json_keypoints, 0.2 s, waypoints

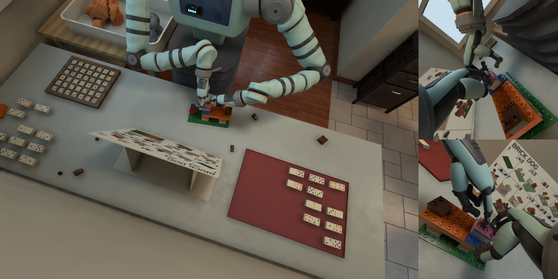R 292 78 835, 0 13 -99, 100 3 0, 24, tips 14 14 91, 13 65 91, 6 36 62. L 305 145 840, 3 -17 -99, -17 97 -17, 0, tips 28 -66 80, 25 -93 102, 5 -34 53. Base. Camera 777 199 1597, -39 -6 -92, -30 95 6
{"right": {"points": [292.6, 62.4, 954.3, 270.1, 77.4, 835.3, 314.3, 78.6, 835.3], "thumb": [13.6, 13.6, 90.8], "index": [13.3, 64.8, 91.0], "middle": [5.6, 36.1, 62.2]}, "left": {"points": [301.5, 165.2, 957.9, 303.6, 154.6, 838.0, 306.9, 135.2, 841.5], "thumb": [27.7, -65.5, 79.5], "index": [24.6, -92.8, 102.2], "middle": [4.8, -33.5, 53.3]}, "base": [0.0, 0.0, 0.000]}

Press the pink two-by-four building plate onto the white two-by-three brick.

{"right": {"points": [292.7, 62.5, 953.8, 269.8, 77.5, 834.8, 314.7, 78.7, 834.8], "thumb": [13.3, 13.5, 91.1], "index": [12.3, 66.7, 91.4], "middle": [5.6, 36.3, 61.8]}, "left": {"points": [300.9, 164.7, 956.1, 303.0, 154.1, 836.2, 306.3, 134.7, 839.6], "thumb": [27.3, -65.9, 80.1], "index": [24.6, -92.5, 102.2], "middle": [4.8, -33.5, 53.2]}}
